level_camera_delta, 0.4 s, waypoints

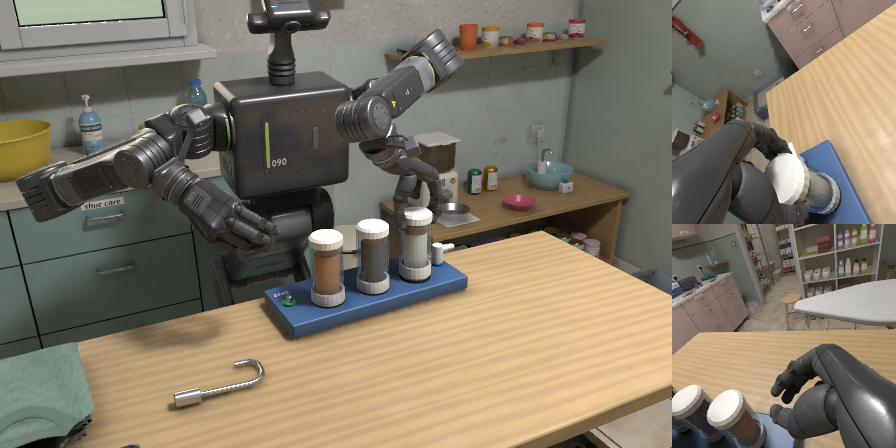R -122 390 907, 70 64 31, 41 0 -91, 6, tips 15 36 124, 24 58 126, 6 58 126, -10 41 66, -22 39 59. L 133 429 1037, 0 100 0, -84 0 -54, 50, tips 16 -11 124, 24 -75 126, 5 -75 126, -10 -43 56, -22 -42 51. Camera 576, -1 39 92, 100 3 0

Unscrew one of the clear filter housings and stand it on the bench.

R500500500t500500500i500500500m500500500r500500500l500500500 L497501499500498500485t501484498i498510498m500512496r500501500l501501500
